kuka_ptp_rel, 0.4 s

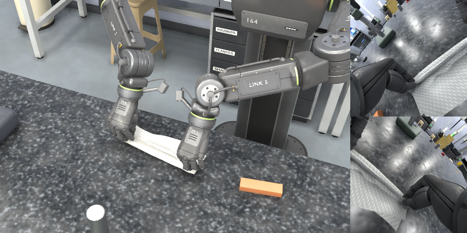R joints 105 50 -121 97 70 -54 63, 578 -257 23, -14 2 -99, 98 -11 -14, 0, tips 12 33 105, 18 41 105, 5 42 105, -11 38 102, -23 39 92. L joints 91 0 -102 64 69 -65 66, 605 -82 24, -13 2 -99, -99 11 13, 0, tips 13 -32 105, 18 -43 106, 4 -41 106, -11 -38 103, -23 -40 92. Torso joints 657. Camera 1239 143 836, -66 -27 -70, -38 93 0

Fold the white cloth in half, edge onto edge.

R: PTP_REL {A1 -0.21, A2 -2.31, A3 -0.63, A4 -4.45, A5 2.56, A6 1.55, A7 -2.54}
R: GRIP(0.5)
L: PTP_REL {A1 -0.65, A2 -1.67, A3 0.56, A4 -4.82, A5 0.88, A6 0.73, A7 -3.30}
